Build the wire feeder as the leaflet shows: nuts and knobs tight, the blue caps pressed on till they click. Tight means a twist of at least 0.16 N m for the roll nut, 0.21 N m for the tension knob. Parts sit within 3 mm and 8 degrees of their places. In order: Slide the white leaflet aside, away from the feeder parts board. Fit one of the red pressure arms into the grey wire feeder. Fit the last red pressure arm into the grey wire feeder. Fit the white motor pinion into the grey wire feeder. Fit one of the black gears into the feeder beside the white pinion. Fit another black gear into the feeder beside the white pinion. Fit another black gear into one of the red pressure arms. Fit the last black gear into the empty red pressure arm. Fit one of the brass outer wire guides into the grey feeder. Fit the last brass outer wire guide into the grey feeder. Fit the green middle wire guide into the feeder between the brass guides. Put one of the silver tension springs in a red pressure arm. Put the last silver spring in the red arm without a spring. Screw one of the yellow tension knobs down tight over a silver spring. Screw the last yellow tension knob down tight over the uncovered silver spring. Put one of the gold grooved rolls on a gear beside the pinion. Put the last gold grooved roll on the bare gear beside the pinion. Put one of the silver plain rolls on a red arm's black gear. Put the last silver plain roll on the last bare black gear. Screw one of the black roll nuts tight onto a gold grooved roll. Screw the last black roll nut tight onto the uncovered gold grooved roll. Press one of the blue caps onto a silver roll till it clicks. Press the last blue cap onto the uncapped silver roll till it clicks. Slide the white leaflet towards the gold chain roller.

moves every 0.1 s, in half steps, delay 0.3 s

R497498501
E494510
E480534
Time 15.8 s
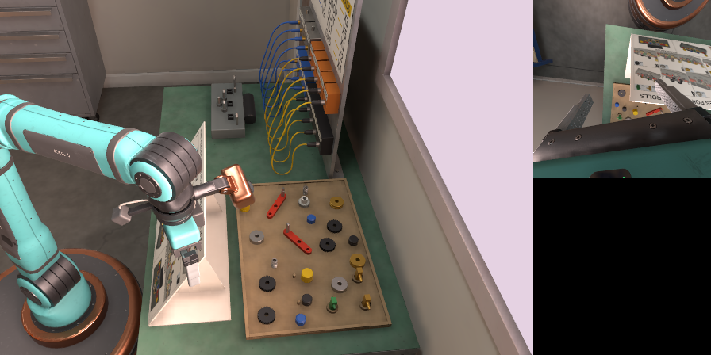C546 R466680376500600500456500590110

E461568
E442600
E431620
E429622
E438606
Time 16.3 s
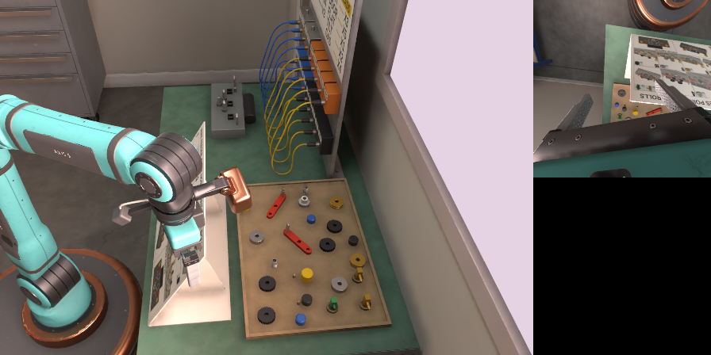C546 R466680376500600500456500590110

E457574
hold
hold
hold
hold
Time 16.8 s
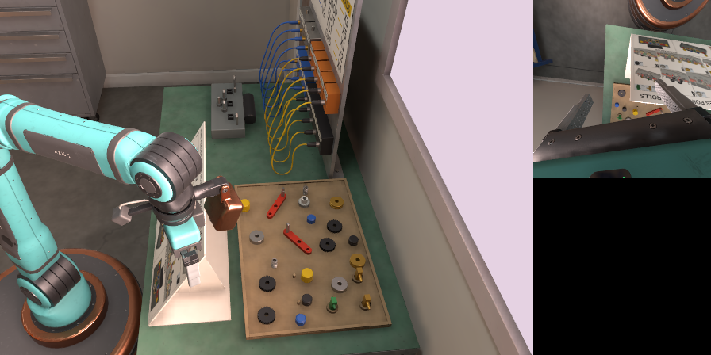C546 R466680376500600500456500590110

hold
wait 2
B503504500
B510513500
B519525500
B527537500
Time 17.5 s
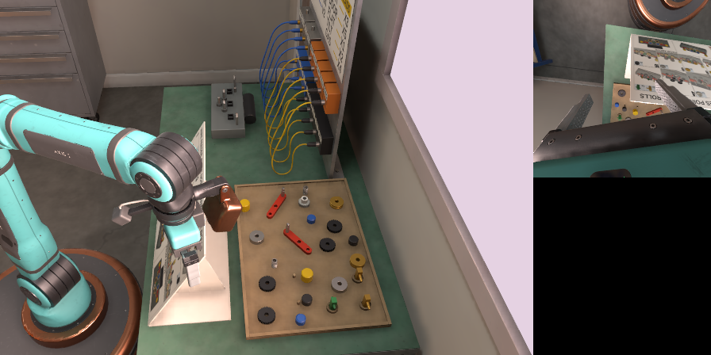C546 R466680376500600500456500590110

B532544500
B534547500
B533546500
B529541500
B523531501
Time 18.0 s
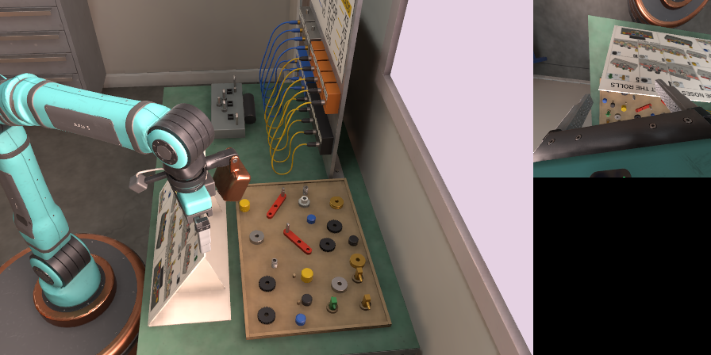C546 R469680397500600500456500590110

B514519501
hold
hold
hold
hold
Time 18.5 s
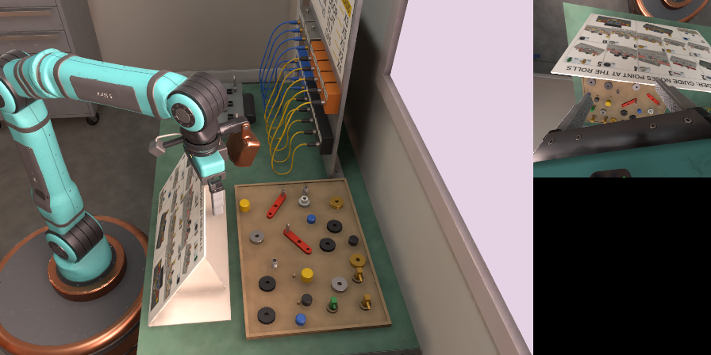C546 R473680418500600500456500590110

hold
R496496503
hold
hold
R496488505500502500500
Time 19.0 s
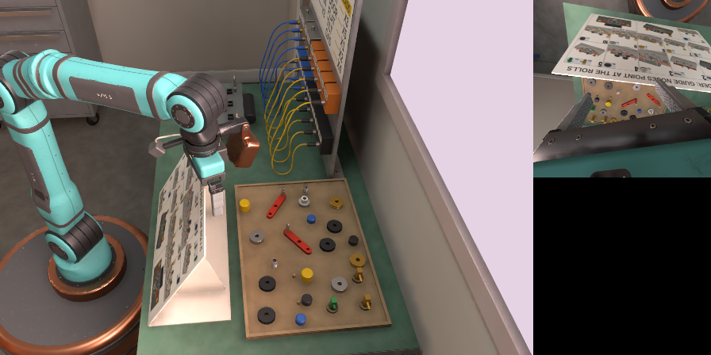C546 R473680417500600500456500590110

R496482507500506500500
R495480511500514500500
R494486513500524500500
R493490515500534500500
R494494515500540500500
R495496515500544500500
